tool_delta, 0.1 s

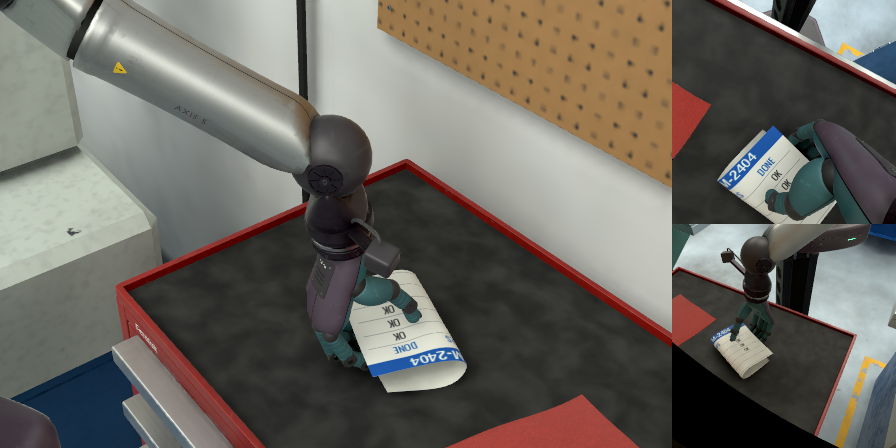R 66 681 706, 65 72 25, -65 70 -29, 47, tips 15 17 124, 21 79 125, 4 79 125, -12 76 122, -27 78 109. Camera 720, 1 60 80, 100 -1 0

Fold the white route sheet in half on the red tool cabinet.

R501503500500502502492t500503500i500495500m500495500r500497500l500497500
